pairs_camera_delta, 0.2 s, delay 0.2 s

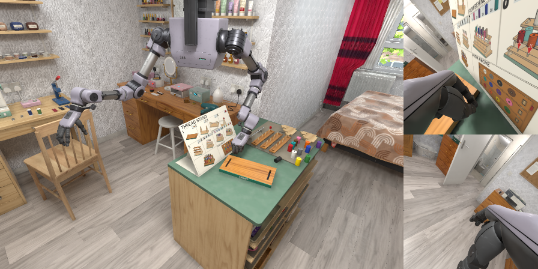R -643 18 1060, -2 87 49, -39 45 -81, 96, tips 15 -12 123, 26 105 124, 5 106 125, -16 106 122, -40 102 103. L 212 113 1298, -1 87 49, 75 -32 58, 0, tips 13 -43 124, 20 -48 125, 5 -43 73, -11 -40 64, -27 -38 58. Base. Camera 1510, 2 -87 -49

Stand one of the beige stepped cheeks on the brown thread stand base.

R: position x=+0 y=+0 z=+0 | L: position x=+0 y=+14 z=+9 rotation rx=+0.0 ry=+0.2 rz=+0.1 thumb thumb_x=+5 thumb_y=-23 thumb_z=-11 index index_x=-2 index_y=+22 index_z=-12 middle middle_x=+0 middle_y=+0 middle_z=-4 ring ring_x=+0 ring_y=+0 ring_z=-4 little little_x=+0 little_y=+0 little_z=-4 | base forward=+0 left=+0 turn_left=+0.0
